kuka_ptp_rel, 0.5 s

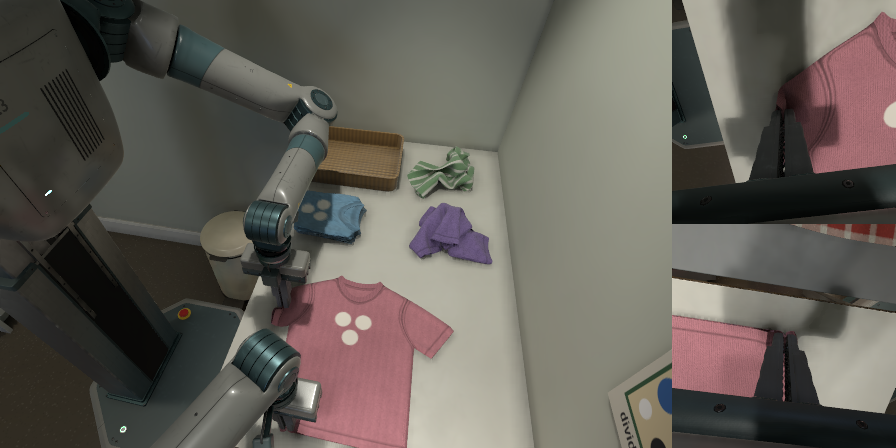R joints 45 40 -69 112 -124 92 -27, 499 -204 14, 0 0 -100, -100 -1 0, 4. L joints 56 23 -90 116 55 -91 4, 419 35 15, 0 -1 -100, 100 1 0, 3. Torso joints 778. Base. Camera 634 -385 772, -15 66 -74, 98 21 -1

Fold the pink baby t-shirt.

R: PTP_REL {A1 0.55, A2 0.37, A3 0.36, A4 2.06, A5 0.74, A6 1.40, A7 1.28}
R: GRIP(1.3)
L: PTP_REL {A1 3.04, A2 -0.38, A3 2.23, A4 2.47, A5 4.27, A6 -3.45, A7 1.01}
L: GRIP(1.0)
